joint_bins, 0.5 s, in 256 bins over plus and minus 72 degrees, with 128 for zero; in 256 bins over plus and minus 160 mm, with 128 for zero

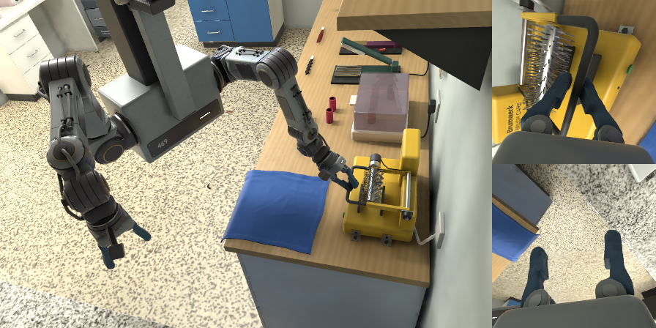R joints 163 1 -27 98 -15 -65 -12, 376 -347 427, 0 0 -100, 0 -100 0, 72. L joints 113 -5 -6 109 6 43 -58, 471 271 145, 74 14 -65, -58 -33 -74, 7. Torso joints 579. Base. Camera 949 -380 1044, -62 39 -68, 66 73 -18

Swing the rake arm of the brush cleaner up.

128 128 128 128 128 128 128 255 154 131 118 126 110 97 115 28 128 128 128 128
